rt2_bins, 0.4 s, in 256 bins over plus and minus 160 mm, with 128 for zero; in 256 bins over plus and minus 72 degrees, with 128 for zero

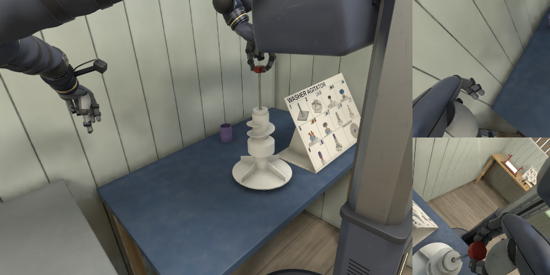R 306 -136 408, 0 -2 -100, -98 -21 0, 28, tips 15 21 125, 25 64 125, 6 64 125, -10 43 55, -22 42 51. L 558 330 322, 0 0 -100, -87 50 0, 68, tips 15 -5 124, 24 -88 125, 6 -88 125, -10 -40 66, -22 -39 59. Base. Camera -217 512 587, 71 -55 -44, -65 -75 -11

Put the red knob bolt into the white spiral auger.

0 128 128 121 128 128 128 221 128 128 128 128 128 128 128 128 128 128 128 128 128 128 128 128 128 128 128 128 128 75 128 128 128 128 128 128 128 128 128 128 128 128 128 128 128 128 128 128
